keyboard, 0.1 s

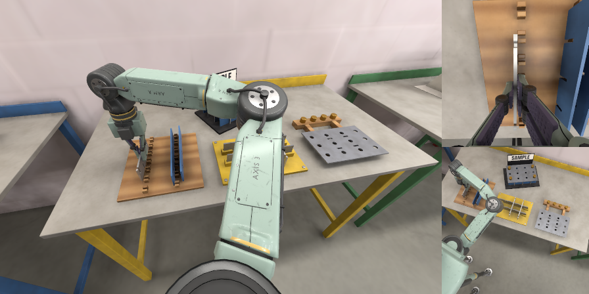R -267 420 414, 0 100 0, 99 0 17, 4. Base. Camera 1320, 0 68 73, 100 0 0

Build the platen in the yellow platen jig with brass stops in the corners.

> r21 x4
